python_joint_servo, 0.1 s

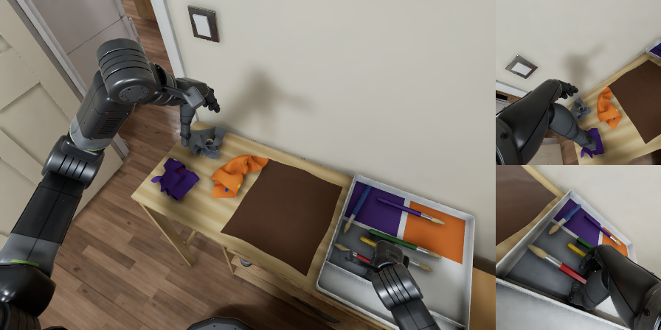R joints 49 56 -62 104 36 -62 55, 510 -289 840, 0 0 -100, 100 -7 0, 14, tips 18 26 107, 17 67 108, 6 44 75, -10 40 66, -21 39 60. L joints 83 33 -39 104 55 -115 45, 498 189 1184, 0 0 -100, -100 0 0, 96, tips 15 12 123, 21 -106 124, 4 -106 125, -13 -107 122, -28 -104 102. Torso joints 310. Base. Camera 182 -123 1613, 50 31 -81, 47 -88 -5
right.servo_j([0.851, 0.982, -1.084, 1.810, 0.635, -1.087, 0.955])
right.gripper.move(0.014)
right.move_thumb(0.018, 0.026, 0.107)
right.move_index(0.017, 0.067, 0.108)
right.move_middle(0.006, 0.044, 0.075)
right.move_ring(-0.010, 0.040, 0.066)
right.move_little(-0.021, 0.039, 0.060)
left.servo_j([1.441, 0.578, -0.684, 1.812, 0.965, -2.012, 0.792])
left.gripper.move(0.096)
left.move_thumb(0.015, 0.012, 0.123)
left.move_index(0.021, -0.106, 0.124)
left.move_middle(0.004, -0.106, 0.125)
left.move_ring(-0.013, -0.107, 0.122)
left.move_little(-0.028, -0.104, 0.102)
torso.move(0.310)
base.move(0.000, 0.000, 0.000)

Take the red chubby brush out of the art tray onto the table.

right.gripper.move(0.007)
right.move_thumb(0.018, 0.031, 0.107)
right.move_index(0.018, 0.062, 0.108)
right.move_ring(-0.011, 0.040, 0.066)
right.move_little(-0.020, 0.039, 0.060)
